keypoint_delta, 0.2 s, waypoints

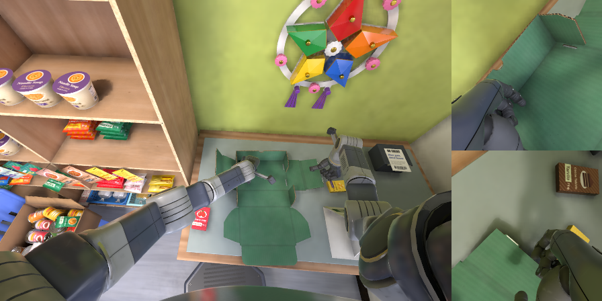R 399 801 401, -55 83 -5, 83 55 8, 31, tips 16 16 107, 16 80 106, 6 44 74, -10 40 66, -22 39 59. L 118 823 408, 2 100 -1, -38 0 -92, 50, tips 15 -3 124, 14 -93 125, 6 -44 74, -10 -40 66, -21 -39 59. Base. Head -6 57. Camera 1688, 0 84 54, 100 0 0

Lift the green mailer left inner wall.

R494500502501499498489494497t500500500i502485498m500500500r500500500l500500500 L494518494506499515493499487t511475498i503510501m500500500r500500500l500500500 B500500500
